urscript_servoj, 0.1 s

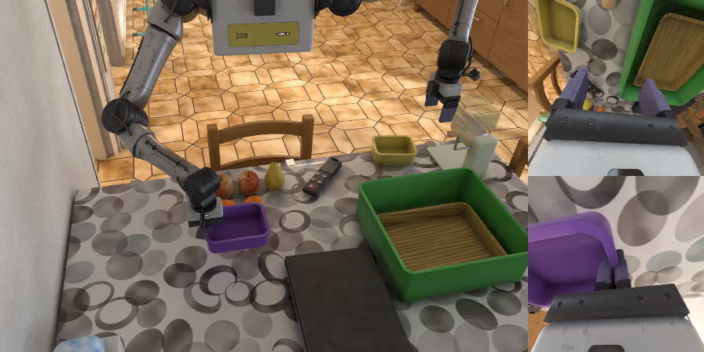R joints 36 33 -60 88 47 -84 39, 487 -202 90, 0 -1 -100, 11 -99 1, 4. L joints 8 111 -43 127 88 -51 -56, 282 499 318, 0 0 -100, 99 10 0, 80. Torso joints 480. Camera 1446 -133 1083, -76 7 -64, 10 100 0
servoj([0.6267, 0.5717, -1.0491, 1.5365, 0.8124, -1.4654, 0.6884]) # right
rq_move(245) # right
servoj([0.1473, 1.9451, -0.7474, 2.2237, 1.5343, -0.8846, -0.9752]) # left
rq_move(37) # left
set_torso([0.480])

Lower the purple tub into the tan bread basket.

servoj([0.6675, 0.6103, -1.0104, 1.6642, 0.8671, -1.5835, 0.7324]) # right
rq_move(255) # right
